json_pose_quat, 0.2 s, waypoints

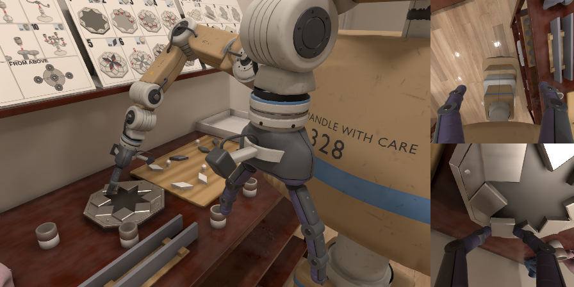R 275 -631 807, 39 -23 -89, 51 86 0, 37, tips 0 -27 146, 0 27 147. L 284 -32 1032, 0 0 -100, 0 -100 0, 126, tips 0 75 146, 0 -74 147. Base. Camera 513 140 1276, -59 -70 -40, -77 64 1
{"right": {"position": [0.275, -0.631, 0.807], "rotation": [0.225, 0.254, 0.938, -0.062], "gripper": 0.037, "thumb": [0.000, -0.027, 0.146], "index": [0.000, 0.027, 0.147]}, "left": {"position": [0.284, -0.032, 1.032], "rotation": [0.001, -1.000, 0.000, 0.001], "gripper": 0.126, "thumb": [0.000, 0.075, 0.146], "index": [0.000, -0.074, 0.147]}, "base": [0.000, 0.000, 0.000]}

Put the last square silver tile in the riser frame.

{"right": {"position": [0.275, -0.632, 0.805], "gripper": 0.022, "thumb": [0.000, -0.024, 0.145], "index": [0.000, 0.021, 0.145]}, "left": {"rotation": [0.002, -1.000, 0.000, 0.001]}}
